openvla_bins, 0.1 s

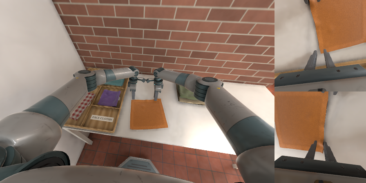R 165 58 902, 0 75 66, 5 -66 75, 30. L -34 47 909, -1 75 66, -5 66 -75, 30. Base. Head 8 50. Camera 1577, 0 -64 -77

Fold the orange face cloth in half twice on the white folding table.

128 126 123 134 129 127 60 128 126 123 134 128 128 60 128 128 128 128 128
